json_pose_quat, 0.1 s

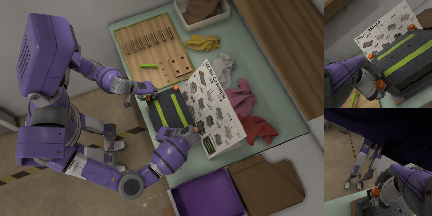R 432 -120 193, -1 0 -100, -88 48 1, 33, tips 15 23 124, 24 71 125, 6 71 125, -10 40 66. L 364 110 192, 0 1 -100, -96 -29 0, 34, tips 15 -22 125, 24 -71 125, 7 -71 125, -10 -41 66. Base. Camera 454 -413 1414, -2 35 -94, 100 -8 -5
{"right": {"position": [0.432, -0.120, 0.193], "rotation": [0.002, 0.512, -0.859, -0.003], "gripper": 0.033, "thumb": [0.015, 0.023, 0.124], "index": [0.024, 0.071, 0.125], "middle": [0.006, 0.071, 0.125], "ring": [-0.010, 0.040, 0.066]}, "left": {"position": [0.364, 0.110, 0.192], "rotation": [0.002, -0.803, 0.596, 0.002], "gripper": 0.034, "thumb": [0.015, -0.022, 0.125], "index": [0.024, -0.071, 0.125], "middle": [0.007, -0.071, 0.125], "ring": [-0.010, -0.041, 0.066]}, "base": [0.000, 0.000, 0.000]}

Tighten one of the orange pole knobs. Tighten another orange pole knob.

{"right": {"position": [0.433, -0.119, 0.190], "rotation": [0.001, 0.512, -0.859, -0.002], "gripper": 0.024, "thumb": [0.015, 0.028, 0.124], "index": [0.024, 0.066, 0.125], "middle": [0.006, 0.066, 0.125]}, "left": {"rotation": [0.003, -0.802, 0.597, 0.002], "gripper": 0.023, "thumb": [0.015, -0.028, 0.125], "index": [0.024, -0.066, 0.125], "middle": [0.007, -0.066, 0.125]}}
